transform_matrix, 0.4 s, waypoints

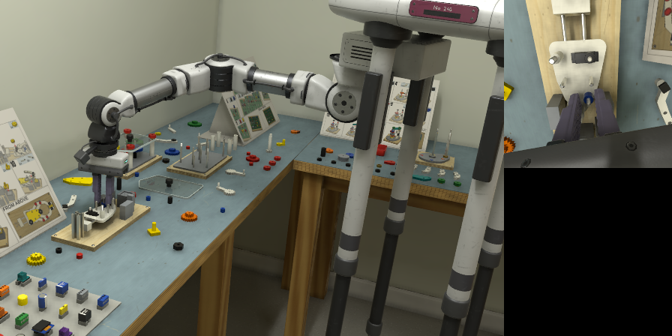R 660 447 64, 1 0 -100, 91 42 1, 19. Base. Camera -372 1383 661, 51 -79 -34, -82 -57 9
matrix: -0.422 0.906 0.005 0.660 0.906 0.422 0.004 0.447 0.002 0.007 -1.000 0.064; gripper: 0.019
base: 0.000 0.000 0.000

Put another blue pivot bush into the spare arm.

matrix: -0.426 0.905 0.005 0.651 0.905 0.426 0.004 0.434 0.002 0.006 -1.000 0.105
